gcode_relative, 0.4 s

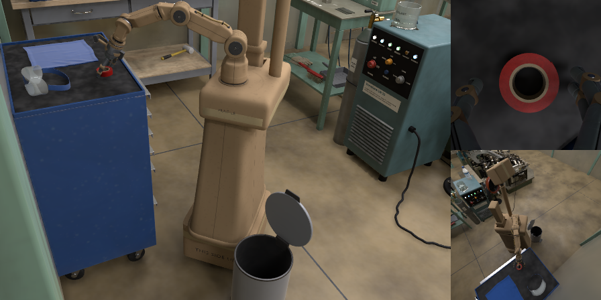R 182 -507 981, 5 -47 -88, -99 -11 0, 92, tips 0 -54 122, 10 52 123, -10 53 123. Camera 1528 416 1711, -78 -23 -58, -31 95 5

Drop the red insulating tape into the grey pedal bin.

G91 G1 X0.0 Y0.0 Z0.0 A0.0 B0.0 C0.0 S65.2
M100 (thumb) 0.0 13.7 0.1
M100 (index) 0.0 -14.1 0.1
M100 (middle) 0.0 -14.2 0.1
